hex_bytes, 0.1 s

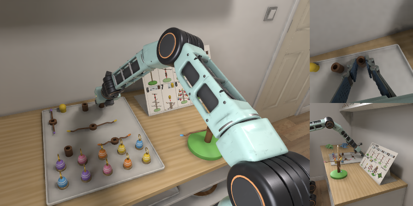R -213 624 885, -32 72 61, 89 1 45, 25. Base. Camera 1424, 4 57 82, 100 -7 0

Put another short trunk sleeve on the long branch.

8408047BB800800800E8A800800800
